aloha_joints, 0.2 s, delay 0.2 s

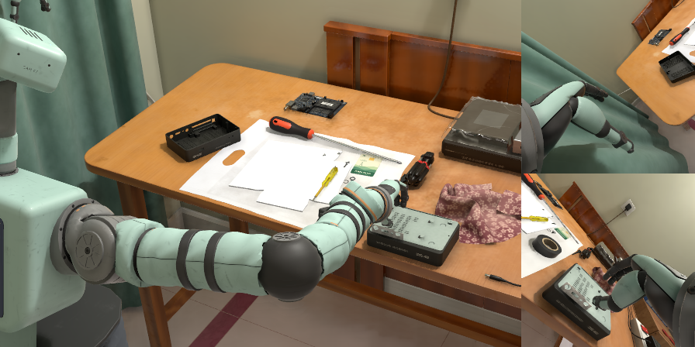R joints -15 101 16 103 47 -20 62, 575 -509 98, 42 -8 -90, 90 0 43, 34, tips 13 16 104, 17 63 105, 3 63 105. L joints 127 93 -69 92 129 -108 64, 557 357 373, 0 0 -100, -100 0 0, 81, tips 13 10 103, 18 -89 104, 3 -89 105. Torso joints 110. Camera -574 -987 1017, 69 47 -55, 52 -85 -7
[2.208, 1.631, -1.213, 1.609, 2.249, -1.876, 1.109, 1.00, 0.013, 0.010, 0.103, 0.018, -0.089, 0.104, 0.003, -0.089, 0.105, -0.256, 1.760, 0.286, 1.797, 0.820, -0.351, 1.090, 0.42, 0.013, 0.016, 0.104, 0.017, 0.063, 0.105, 0.003, 0.063, 0.105, 0.110]

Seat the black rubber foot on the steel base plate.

[2.208, 1.632, -1.212, 1.609, 2.249, -1.876, 1.108, 1.00, 0.013, 0.010, 0.103, 0.018, -0.089, 0.104, 0.003, -0.089, 0.105, -0.281, 1.760, 0.317, 1.799, 0.839, -0.356, 1.076, 0.74, 0.013, 0.003, 0.104, 0.017, 0.075, 0.105, 0.003, 0.076, 0.105, 0.110]
